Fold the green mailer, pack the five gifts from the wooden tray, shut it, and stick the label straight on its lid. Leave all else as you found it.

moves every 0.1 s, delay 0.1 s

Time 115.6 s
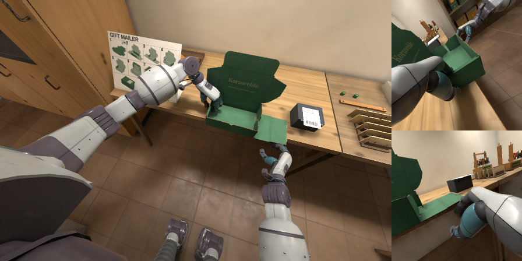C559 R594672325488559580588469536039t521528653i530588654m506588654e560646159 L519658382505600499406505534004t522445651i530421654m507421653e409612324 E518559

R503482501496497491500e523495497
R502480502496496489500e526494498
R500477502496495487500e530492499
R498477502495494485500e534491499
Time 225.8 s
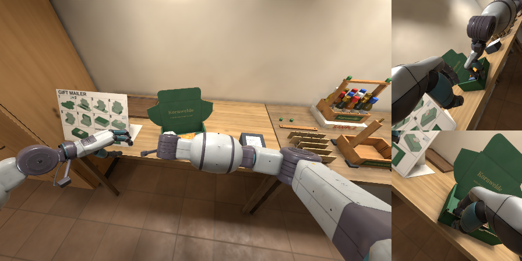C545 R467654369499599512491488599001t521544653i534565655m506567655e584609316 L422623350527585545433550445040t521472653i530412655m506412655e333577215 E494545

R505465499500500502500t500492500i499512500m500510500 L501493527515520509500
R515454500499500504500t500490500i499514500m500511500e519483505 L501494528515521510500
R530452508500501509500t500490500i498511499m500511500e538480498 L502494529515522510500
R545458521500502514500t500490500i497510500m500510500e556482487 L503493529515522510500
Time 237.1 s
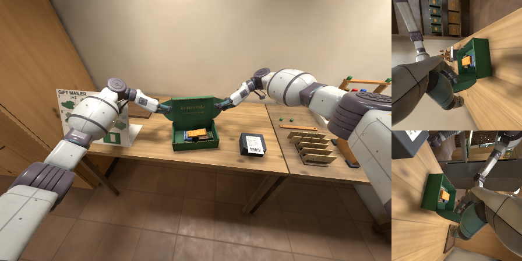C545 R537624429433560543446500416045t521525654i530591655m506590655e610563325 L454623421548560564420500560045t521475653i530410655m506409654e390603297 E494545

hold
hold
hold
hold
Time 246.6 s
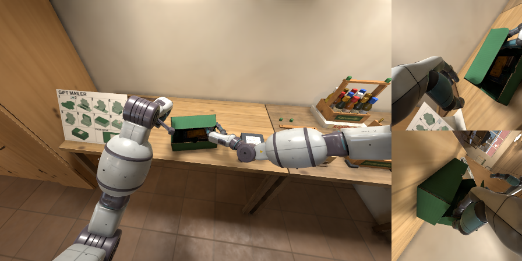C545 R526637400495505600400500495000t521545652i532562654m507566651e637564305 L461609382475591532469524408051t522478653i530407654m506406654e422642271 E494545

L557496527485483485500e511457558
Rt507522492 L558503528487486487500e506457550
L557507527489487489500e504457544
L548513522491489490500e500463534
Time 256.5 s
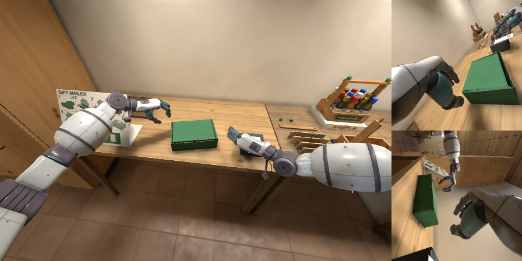C545 R549632376479537590415447502031t522532653i530583654m505584654e659556276 L453632410534591521423540451043t521474653i530411655m506410654e375604284 E494545

Rt500498501i500504501m500498499 L500500500500500500500
Rt499486503i498517503m501486490
Rt500472503i495533502m502477470
Rt501467500i494534498m502474450
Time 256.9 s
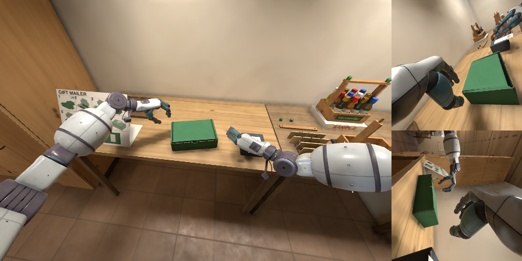C545 R549632376479537590415447502048t521517656i527603658m506568640e659556275 L454632410534591521423540451043t521474653i530411655m506410654e375604283 E494545

Rt501469496i494526495m502487455
Rt500481496m501499476
Rm501500490
Rm500499496
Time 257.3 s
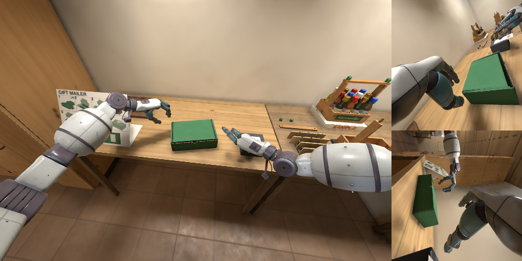C545 R549632376479537590415447502084t522487652i522628653m508556596e659556275 L454632410534591521423540451043t521474653i530411655m506410654e375604284 E494545

Rt500501500i500499500 Lt500499500
R502497493498503503500t500505501i500496501 Lt500495500i500504500m500504500
R506494483496508507500t500508501i500493501 Lt500494500i500505500
R510492475494512511500t500510501i500494500 Lt500495500i500505500m500504500
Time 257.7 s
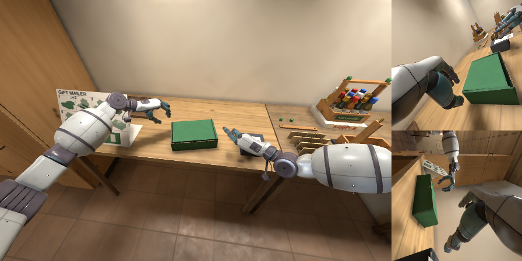C545 R550631373482539590418443508075t522492653i522620656m508554593e660556273 L454632410534591521423540451036t521470653i530414655m506413654e375604283 E494545

R512491471493515513500t500511500i500494499 Lt500495500i500505500m500504500
R513492472492516514500t499511500i499497498 Li500504500m500504500
R514495474492517515500t500510500 Lt500500499i500501500m500501500
R515499477492517515500t500510500i500496499e503501491 Lt500493498i500505499m500502500
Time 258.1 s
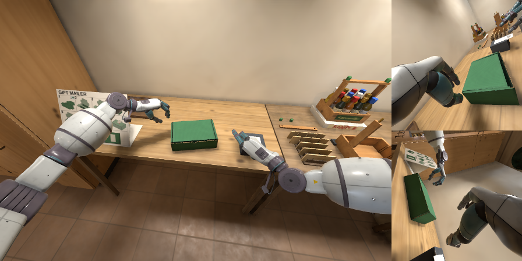C545 R556628362493546588435431531057t521506653i521612655m508554593e664556265 L454632410534591522423541451027t522466653i530419655m506417654e375604284 E494545

R515502479492517515500t500511500i500493500 Lt500499500i500501500
R515504482493517515500t500510500i500490500 Lt500498500i500502500m500501500
R515506484492517515500t500510500i500490500 Lt501491498i500506498m500503499
R516507486492517515500t500509500i500490500 Lt500501500i500499500m500501500
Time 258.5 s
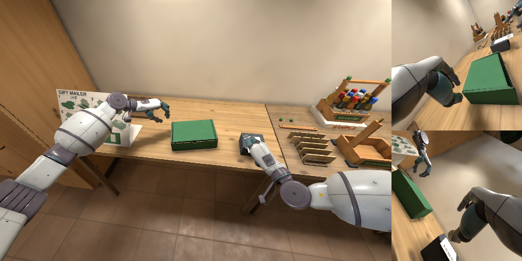C545 R563630354502556583461424552039t521518653i521601655m508554593e664558262 L454632410534591521423540451020t522461652i530423654m506419654e375604284 E494545

R516507486492517514500t500509500i501490500
R516508486492517514500t500509500i501489500 Lt499506502
R516508486492518515500t500508500i501489500
R515507487493517514500t500502499i500495499
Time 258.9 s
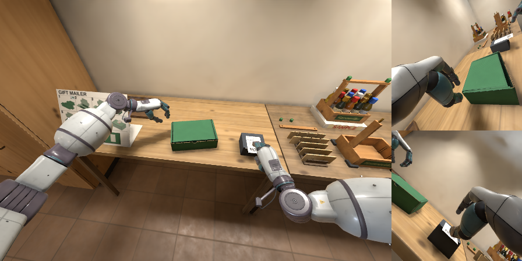C545 R570634348507566575491426567021t521529653i522588655m508554593e664559261 L454632410534591521423540451024t521465653i530420654m506420654e375604284 E494545

R513506489493515512500t500498500i500499500e498502504
R508504493495510508500t500501500i500498500e499500504
Rt500505499i500495499m500500499
Rt501500500i500499500m500501500
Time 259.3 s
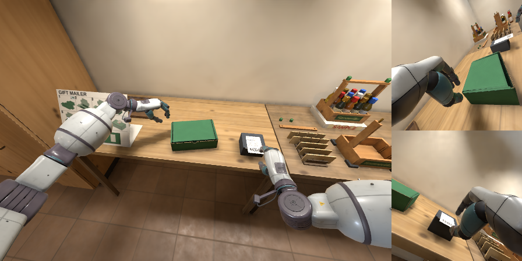C545 R574636344509572569510431572018t521531653i523584654m508554593e664560262 L454632410534591521423540451024t521465654i530420654m506420654e375604284 E494545

R500499501t500501500i500499500
Rt501508499i501492499m500500499
Rt500499500i500501500m500500499
Rt500498501i500502501m500500501
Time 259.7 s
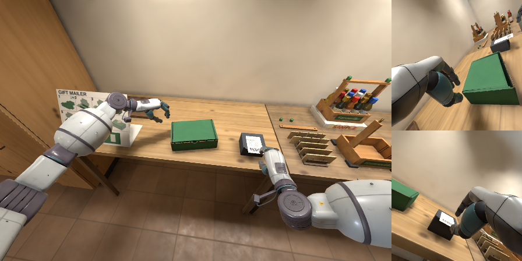C545 R574635344509572569510431571012t522535652i523580654m508554592e664560262 L454632410534591521423540451024t521465654i530420654m506420654e375604284 E494545

R501508506505500499500t499497501m500500501
R502518513511500498500
R502527518516501498500
R502529521518501498500e478532531
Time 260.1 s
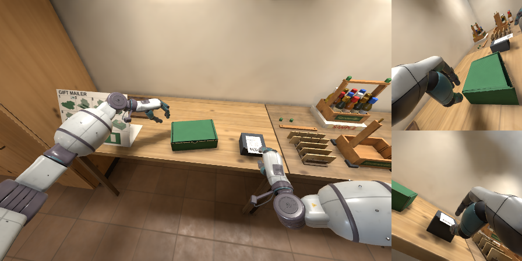C545 R575641349511563577508422562017t521532653i523584655m508554593e661566268 L454632410534591521423540451024t521465654i530420654m506420654e375604284 E494545

R502524523515501498500e481525527
R503515525509500499500e486515519
R503507524504500499500e492506511
R503503522e496501508
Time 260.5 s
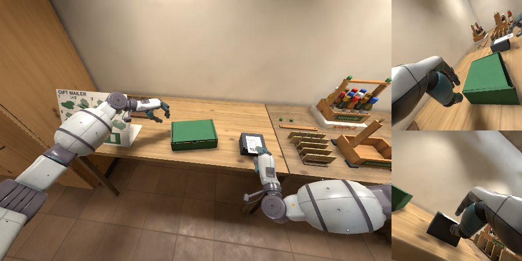C545 R576647358512550586507413549017t521532653i523584655m508554593e655573276 L454632410534592521423540451024t521465654i530420654m506420654e375604283 E494545

R502501515
hold
hold
R500499500
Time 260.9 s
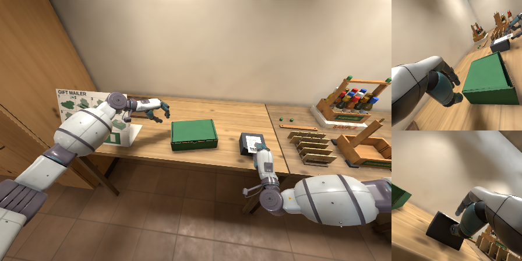C545 R576647362512550586507413550017t521532653i523584655m508554593e654573277 L454632410534591521423540451024t521465654i530420654m506419654e375604283 E494545

hold
Rt500504500i500496500
Rt500506500i500493500
Rt500506500i500493500
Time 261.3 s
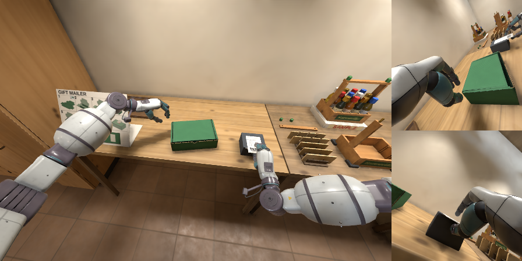C545 R576647362512550586507413550012t521535653i523581655m508554593e654573277 L454632410534591521423540451024t521465654i530420654m506419654e375604283 E494545

Rt500505500i501493500
Rt500505500i501493500
Rt500505500i501493500
Rt500505500i501493500
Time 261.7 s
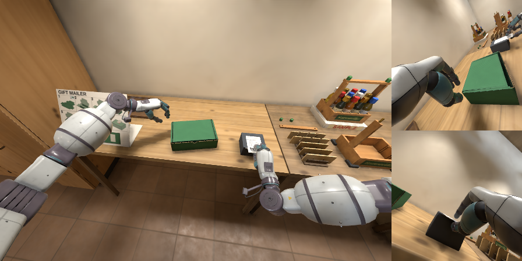C545 R576647362512550586507413550001t522542653i524572656m508554593e654573278 L454632410534591521423540451024t521465654i530420654m506419654e375604283 E494545

Rt500505500i501493500
Rt500505500
Rt499505500
Rt500503499i501496499
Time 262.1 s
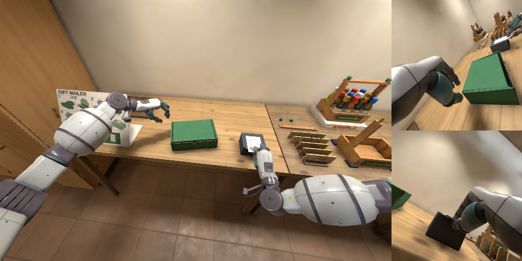C545 R576647362512550586507413549000t521546654i525567656m508554593e654573278 L454632410534591521423540451024t521465654i530420654m506419654e375604284 E494545

Rt500506498i501492498m500500498
Rt501508497i501489497m500499496
hold
Rm500500496
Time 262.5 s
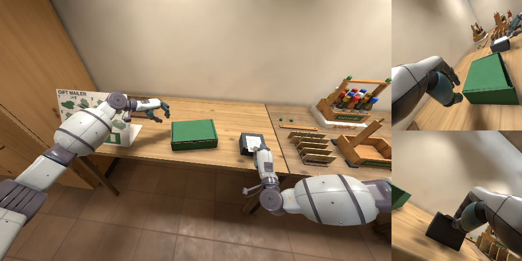C545 R576647362512550586507413549000t521547653i525565655m508554589e654573278 L454632410534591521423540451024t521465654i530420654m506419654e375604283 E494545

Rm500500496
Rm500500496
Rm500500496
R500500499500500500500
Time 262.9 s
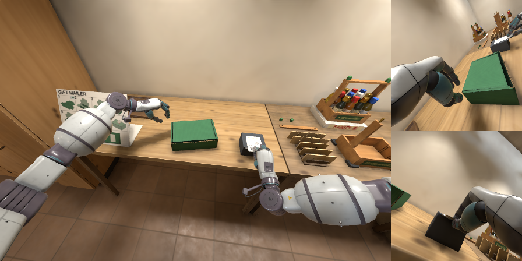C545 R576647363512550586507413549000t521547653i525565655m508554584e654573278 L454632410534591521423540451024t521465654i530420654m506419654e375604283 E494545

R500495497503500500500t501508497m500500496
R499490493506500499500
R498485485508500499500m500501497
R497483477508500499500
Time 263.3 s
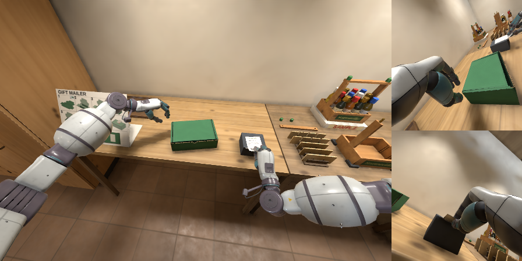C545 R576643360513543589506410543000t522547653i525562654m508554580e654574276 L454632409534591521423540451024t521465654i530420654m506420654e375604283 E494545

R496485468506500499500
R495486462504500500500
R495487459503500500500t501508498i501495498m500501499
R495487459503500499500e506505482
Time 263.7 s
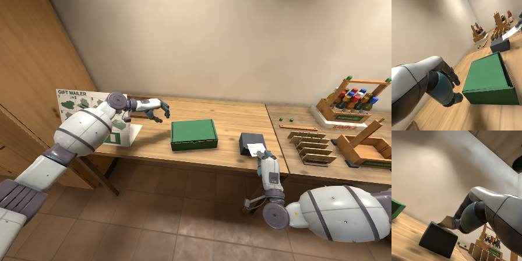C545 R574637346513538592506407537000t521547653i525562654m508555579e657574271 L454632410534591521423540451024t521465654i530420654m506420654e375604283 E494545

R495488461504500499500e507508478
R496489467e504508482
R498495481502500500500e503504491
hold
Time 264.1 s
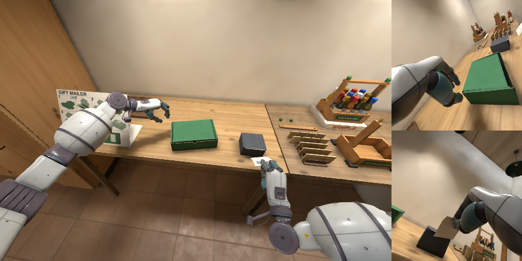C545 R572633333513535593505406534000t521546653i526561654m508556578e659577265 L454632410534591521423540451024t521465654i530420654m506419654e375604284 E494545

R500500501
hold
R499500500
R492494506501499501500
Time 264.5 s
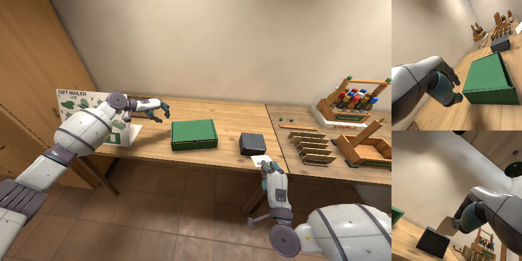C545 R572633333513534593505406534000t521546653i526561654m508556578e659577265 L454632410534591521423540451024t521465654i530420654m506419654e375604283 E494545

R481486515501498503500
R467483527502497505500
R456485534502496506500
R450491538502496506500t502509497i500497499e471521538
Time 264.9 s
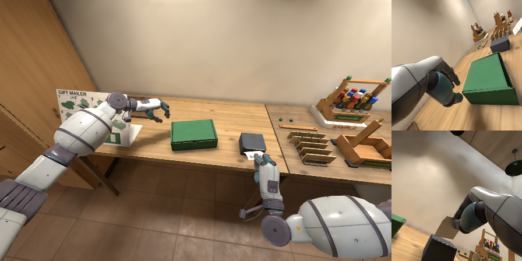C545 R560627342508532594509406532000t521546653i526561654m508556578e654581273 L454632410534591521423540451024t521465654i530420654m506420654e375604284 E494545

R449494540502496505500e467520541
R449497540502496505500e464520540
R449498540502496505500e463520538
R449499539502496505500e461519536
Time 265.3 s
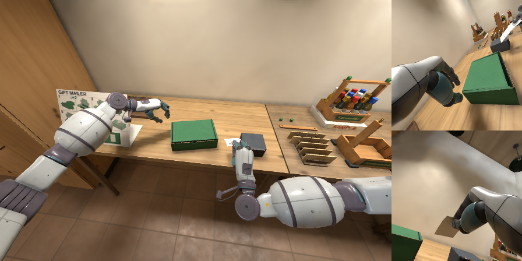C545 R540625359501530595515406529000t521547653i525562654m508556578e640590289 L454632410534591521423540451024t521465654i530420654m506419654e375604284 E494545

R448499540502496505500e459517534
R448501540501497505500e457516532
R448503540501497504500e455515530
R449506539501497503500e454515528
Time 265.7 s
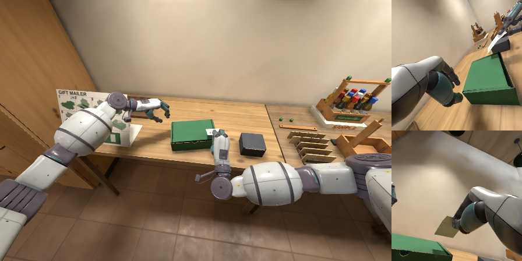C545 R518626376495527596520406528000t521547653i525562654m508556578e622597302 L454632410534592521423540451024t521465654i530420654m506420654e375604284 E494545

R449506539501498503500e453514526
R455508534500498502500e457512522
R463507528e464509517
R478505517e478505510
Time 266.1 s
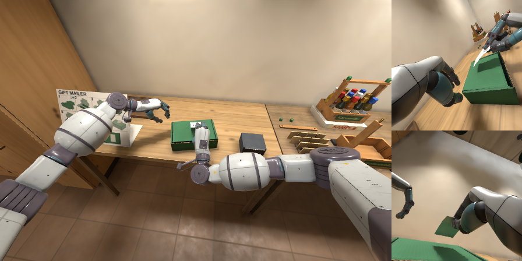C545 R500628390492526596522406527000t521547653i525562654m508556578e605602311 L454632410534591521423540451024t521465654i530420654m506420654e375604283 E494545

R491502507
Rt503509498
hold
hold
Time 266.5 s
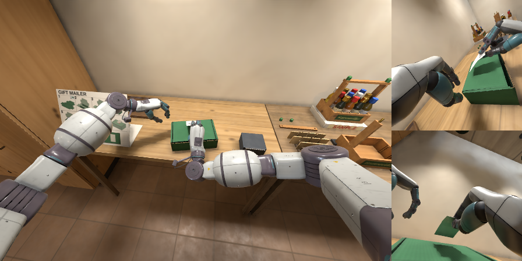C545 R498629392492526596522406527000t522547653i525562654m508556578e602602313 L454632410534591521423540451024t521465654i530420654m506419654e375604284 E494545

R499505508500499500500 L517501501499506504500
R499511514 L537502502497512509500
R500515514500499499500 L557501503495517514500
R501516509 L564502504494519517500e543475551
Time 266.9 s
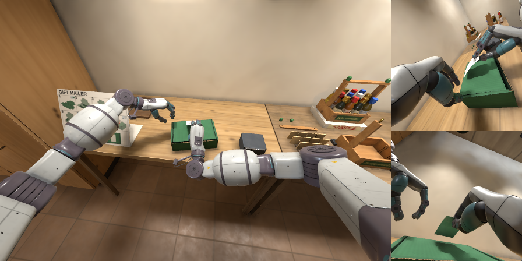C545 R498632396491526596521406527000t522547653i525562654m508556578e601603313 L466633410527595514413530461025t521465654i530420654m506420654e383601293 E494545

R501515504 L567501503494520517500e552471553
R500515500 L564503502494520517500
R500514498 L553510500495517514500
R500514499e496505500 L540518500497512511500
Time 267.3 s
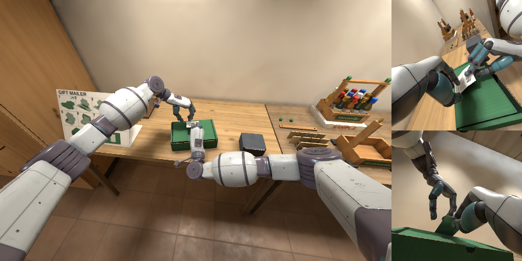C545 R497639397491526596520406527000t522547653i525562654m508556578e599606312 L490636410507600502401507485024t521465654i530420654m506419654e405591313 E494545

R500509500e497502501 L521523500498506506500
L508521500
L499517500
L498516499
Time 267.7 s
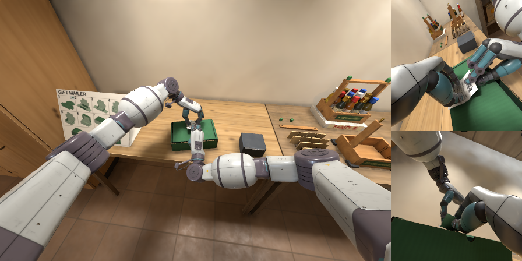C545 R497641397491526596520406528000t522545654i525562654m508556578e598606312 L496642410502600500400502491025t521465654i530420654m506419654e413591316 E494545

L499515500500500500500
hold
hold
L498513500t501499499
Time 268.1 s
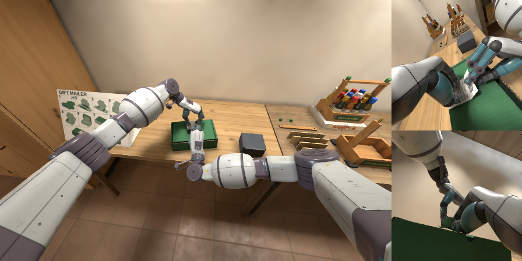C545 R497641397491527596520406528000t521541655i526561654m508556578e598606313 L496643410501600500400501491025t521465654i530419654m506419654e413591316 E494545

hold
L498510500i500500501
L498505500i500499500
L499500500t501495500i500502500m500501500
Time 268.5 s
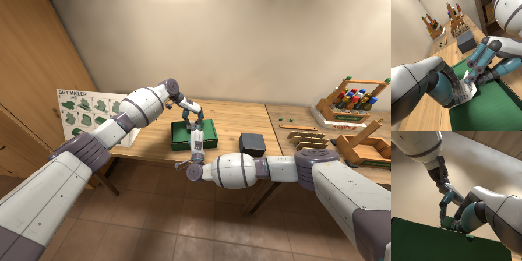C545 R497641397491527596520406528000t521541655i526561654m508556578e598606312 L496643410502600500400502491026t521466653i530419655m506419654e413592316 E494545

L499494500t501491498i500505498m500502499
L499487500t502488497i500507498m500503499
L499482500t501493499i500505499
L500483500t499507502i500495502m500498501e495491502
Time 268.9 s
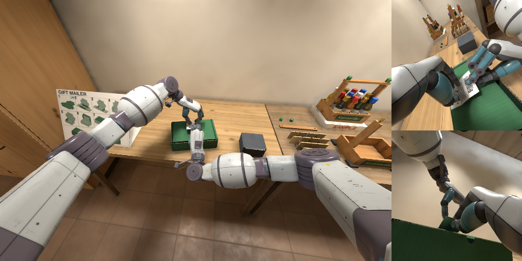C545 R497640397491526596520406528000t522545654i526561654m508556578e598606312 L495638410502600500400502491011t522455651i530425653m506422653e412590316 E494545

L500491500i500494502
hold
hold
L500500500
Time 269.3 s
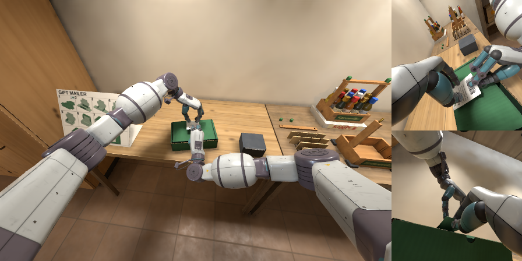C545 R497641397491526596520406527000t522545654i526561654m508556578e598606312 L495636410502600500400502491024t521464653i530420655m506420654e411588316 E494545

R500500500
R500497499
R500495498
R501494497
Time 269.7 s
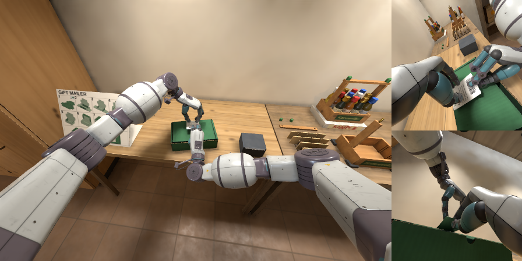C545 R497640396491526596520406527000t522545654i526561654m508556578e598606312 L495636410502600500400502491024t521464653i530420655m506420654e411589316 E494545

R501495496
R501495495
R500496494
R500497496
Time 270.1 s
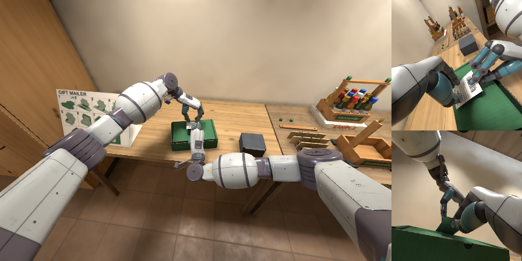C545 R498637394491526596520406528000t522545654i526561654m508556578e600605312 L495636410502600500400502491024t521464653i530420655m506420654e411589316 E494545

hold
hold
R500501500
hold
Rt502511496
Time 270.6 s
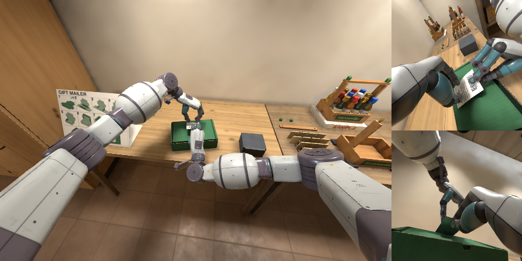C545 R498637394491526596520406527000t522545654i526561654m508556578e600605312 L495636410502600500400502491024t521464653i530420655m506420654e411589316 E494545

hold
R501501498500499500500
R501503496500498500500
R501504495500498500500
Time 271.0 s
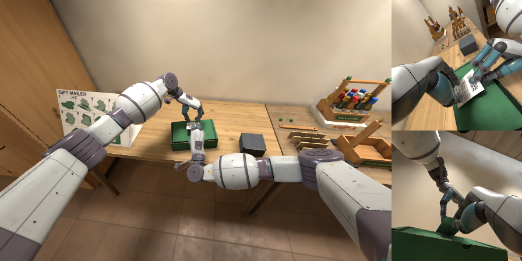C545 R498638393490526596520406528000t522545653i526561654m508556578e601605311 L495636410502600500400502491024t521464653i530420655m506420654e411589316 E494545

R501505496500498500500 L500501500
R501506498e501499501 L500508500
R501506499 L500515499
R500504500 L500518499
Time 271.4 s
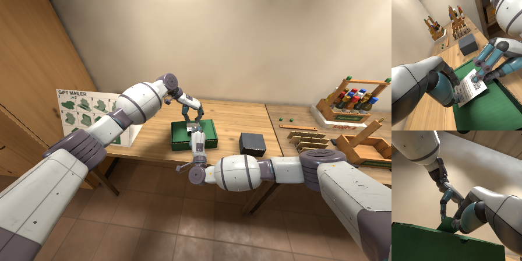C545 R498639392488526596520406528000t522545653i526561654m508556578e601605311 L495639410502600500400502491024t521464653i530420655m506420654e412590316 E494545

L500514500
L500510500
L500508500
L500505500
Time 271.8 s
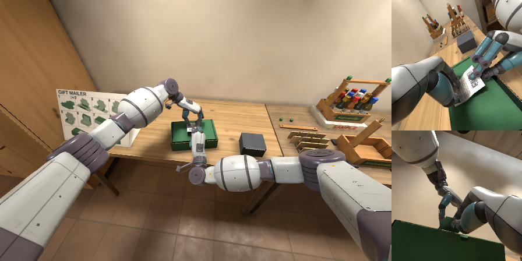C545 R498640392488526596520406528000t522545653i526561654m508556578e601605311 L495643410502600500400502491024t521464653i530420655m506420654e412592315 E494545

hold
hold
Rt501508498i500499500 L500503500
Rt500503499 L500504500
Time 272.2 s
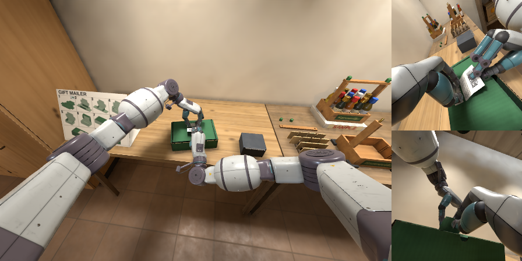C545 R498640392488526596520406528000t522546653i526561654m508556578e601605311 L495644410502600500400502491024t521464653i530420655m506420654e413592315 E494545

Rt500499500i500499500 L499506500
R500500500i500499500 L499507500
Rt500499500i500501500 Lt500501501
Rt501499500
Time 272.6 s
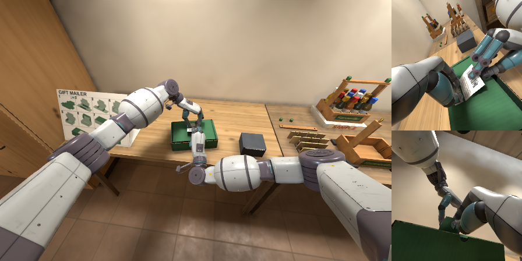C545 R498640392488526596520406528000t521544653i525562654m508556578e601605311 L495644410501600500400501491024t521464653i530420655m506420654e413592316 E494545

R500500500t501497500i500503501
R500500498t501493500i499508501m500499504 Lt501502500
R500500497t501489499i498516501m500498508
R500500497t501490499i498515501m500498509
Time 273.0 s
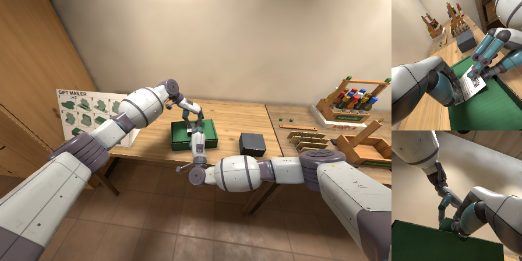C545 R498640391488526596519406528007t521535653i524570656m508555583e602605311 L495644410501600500400501491024t522464653i530420655m506420654e413592315 E494545

R500500497t501493499m500500508 Lt500502501
R500501495i500502499m500501506
R500502494m500500503
R500502494i500498499m500500502 Lt498503501
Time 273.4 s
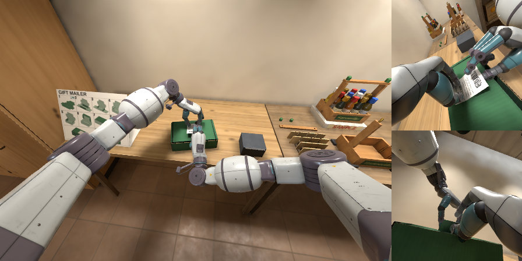C545 R498639391488526596520406528014t522532653i524578655m508554591e602605311 L495644410501600500400501491024t523464653i530420655m506420654e413592316 E494545

R500503493
R500503492t500497501m500500501
R500503491 Lt497503501
R500503491t499498501 Lt496504500
